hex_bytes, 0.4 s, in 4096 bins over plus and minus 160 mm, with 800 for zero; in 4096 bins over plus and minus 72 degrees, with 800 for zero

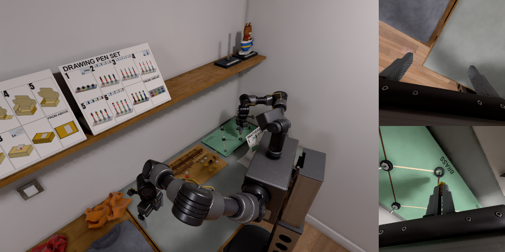R 372 1091 1379, -1 100 0, 32 0 -95, 4. L -197 891 545, 0 100 0, 49 0 87, 110. Base. Camera 1201, -2 59 80, 100 4 0

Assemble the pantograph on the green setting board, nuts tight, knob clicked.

86E7DE8C7800800800FF2800800800800800800000800800800
